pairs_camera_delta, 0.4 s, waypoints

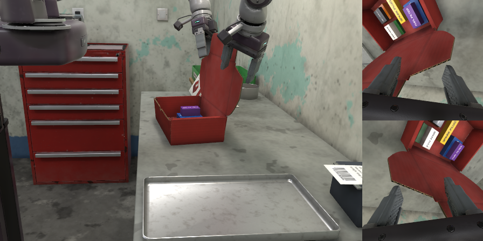R 150 -133 881, -10 69 72, -77 -51 38, 70. L 89 -217 1116, 13 98 -13, 44 6 90, 70. Base. Camera 358, 3 -95 -32

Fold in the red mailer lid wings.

R: position x=-1 y=-1 z=+1 rotation rx=+0.1 ry=+0.2 rz=+0.0 | L: position x=+1 y=+0 z=-3 rotation rx=+0.0 ry=-0.1 rz=-0.3 | base forward=+0 left=+0 turn_left=+0.0
